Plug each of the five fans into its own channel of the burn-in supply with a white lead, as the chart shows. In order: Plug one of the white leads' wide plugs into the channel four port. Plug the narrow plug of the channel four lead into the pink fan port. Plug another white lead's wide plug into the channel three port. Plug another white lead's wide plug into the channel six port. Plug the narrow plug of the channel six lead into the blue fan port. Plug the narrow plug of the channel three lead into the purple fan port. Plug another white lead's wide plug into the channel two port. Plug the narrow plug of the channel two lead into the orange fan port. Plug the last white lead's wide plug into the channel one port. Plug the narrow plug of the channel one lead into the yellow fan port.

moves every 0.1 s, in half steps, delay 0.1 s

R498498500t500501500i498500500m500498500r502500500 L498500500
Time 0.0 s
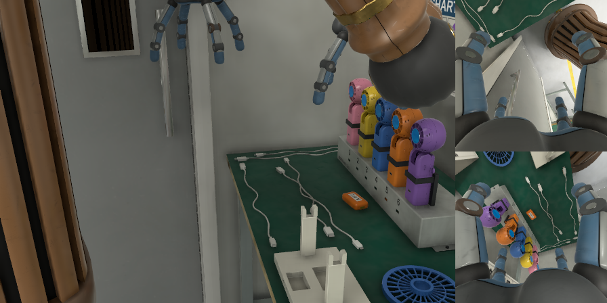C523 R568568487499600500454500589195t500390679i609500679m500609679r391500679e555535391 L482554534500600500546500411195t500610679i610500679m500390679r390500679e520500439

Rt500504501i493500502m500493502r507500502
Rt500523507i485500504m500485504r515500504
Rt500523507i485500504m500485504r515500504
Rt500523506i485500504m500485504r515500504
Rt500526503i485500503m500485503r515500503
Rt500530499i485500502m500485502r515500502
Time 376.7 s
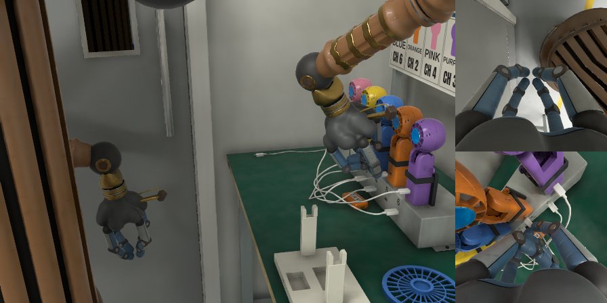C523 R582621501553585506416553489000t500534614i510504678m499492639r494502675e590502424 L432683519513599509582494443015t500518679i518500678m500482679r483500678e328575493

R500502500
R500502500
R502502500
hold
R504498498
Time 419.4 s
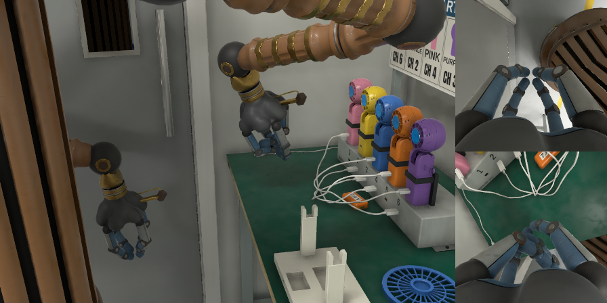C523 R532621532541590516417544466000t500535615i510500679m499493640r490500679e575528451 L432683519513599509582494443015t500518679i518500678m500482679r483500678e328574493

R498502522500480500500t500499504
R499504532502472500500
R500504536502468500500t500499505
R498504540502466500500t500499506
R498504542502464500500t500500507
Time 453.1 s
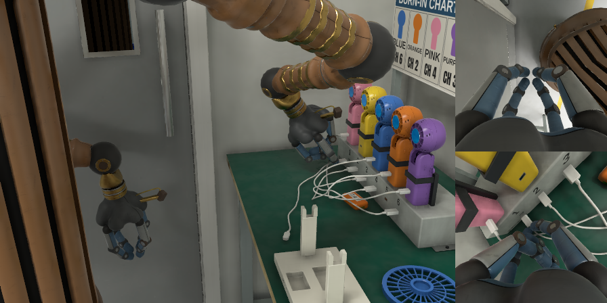C523 R571638560558581507420559490000t500536615i510501678m499493640r491501677e560545462 L432683519513599509582494443015t500518679i518500678m500482679r483500678e328574493

R508496497
R508496497
R508496497
hold
R506498497
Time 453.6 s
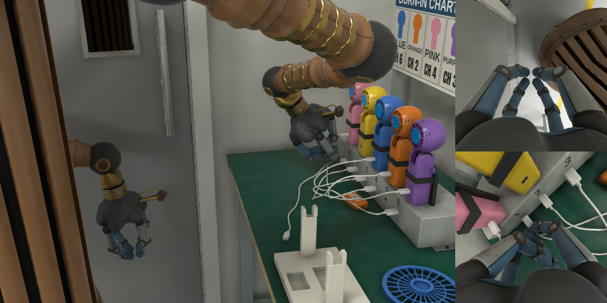C523 R572638560558581507419558490000t500535615i510503678m499493640r491503677e561545461 L432683519513599509582494443015t500518679i518500678m500482679r483500678e328574493

hold
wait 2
R506496497
R508494497
R510496499
R512498499
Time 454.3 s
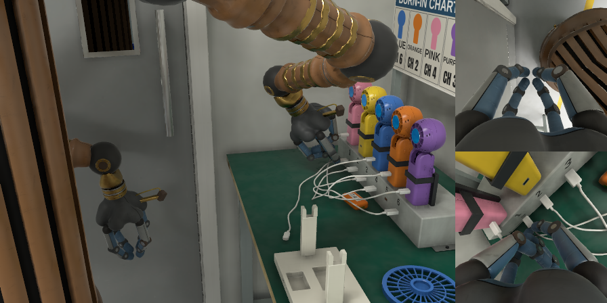C523 R573637560558581507419558490000t500536615i511504678m499493639r491504677e561545461 L432683519513599509582494443015t500518679i518500678m500482679r483500678e328574493

R514498499
R514498499t500498505
R516498496i489495493
Ri489494493
Rt500499505r510494494
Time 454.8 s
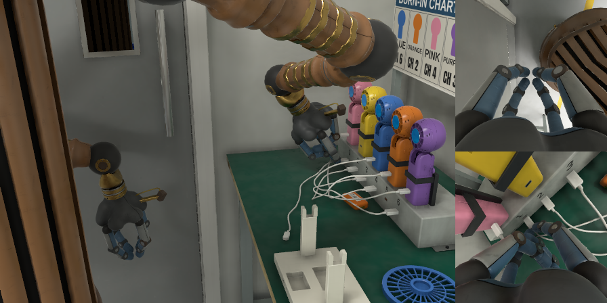C523 R574637560558581507419558490000t500535615i511506678m499493639r491506677e561544461 L432683519513599509582494443015t500518679i518500678m500482679r483500678e328575493

Rt500500506
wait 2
R514500499
R516500498
R516500498
R518500498
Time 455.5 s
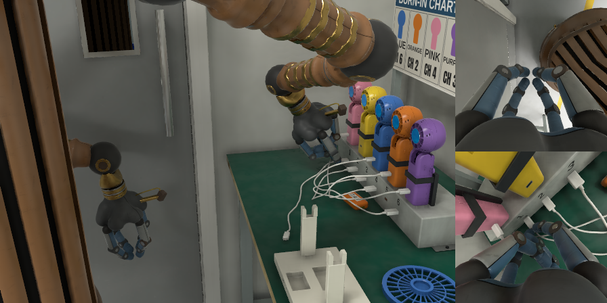C523 R574637560557582507419558490000t500535615i511507678m499493639r491506677e561544461 L432683519513599509582494443015t500518679i518500678m500482679r483500678e328575493

R518500498
R518498496
hold
hold
hold
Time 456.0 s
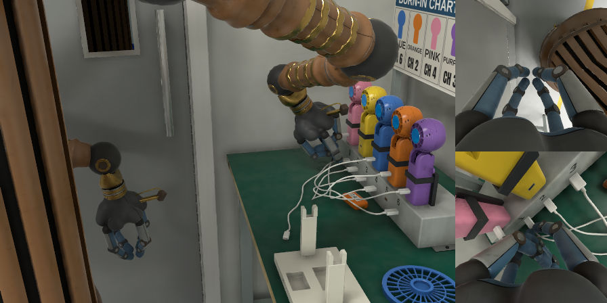C523 R575637560557582507419558490000t500535615i511507678m499493639r491506677e561544461 L432683519513599509582494443015t500518679i518500678m500482679r483500678e328575493

R508502497
R500504496
R493502495
R491502495
R493500495t500499504
Rt500499505i489499493r510499494
